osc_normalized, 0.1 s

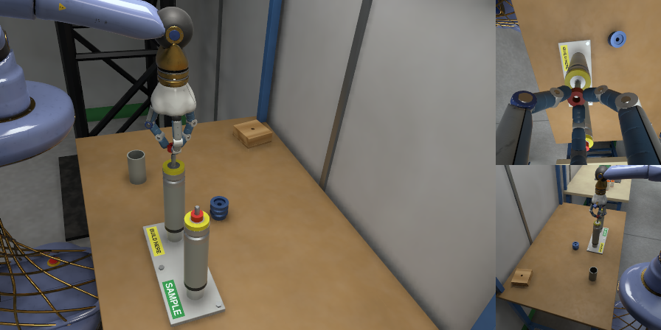R 409 -361 289, -1 1 -100, 80 -60 -1, 17, tips 0 -19 145, 12 8 144, -13 8 143. Base. Camera 212 -1103 791, 37 72 -58, 91 -40 9

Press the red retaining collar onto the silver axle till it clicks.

[-0.001, -0.003, -0.008, 0.009, 0.009, 0.000, 0.97, 0.000, 0.000, 0.000, 0.000, 0.000, 0.000, 0.000, 0.000, 0.000, 0.000, 0.000, 0.000]
